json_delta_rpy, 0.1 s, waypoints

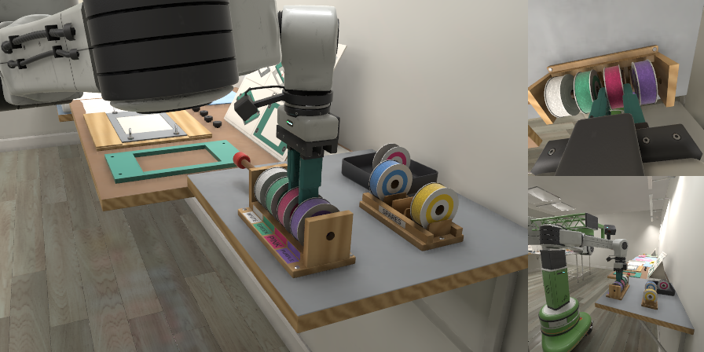R 679 -99 85, -1 0 -100, 5 -100 0, 24. Camera 381 -721 383, 33 87 -37, 94 -35 1

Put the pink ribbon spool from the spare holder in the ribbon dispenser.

{"arm": {"position": {"x": 0.3, "y": 0.0, "z": -0.1}, "rotation": {"roll": 0.1, "pitch": -0.2, "yaw": 0.0}, "grip": 0.35}}
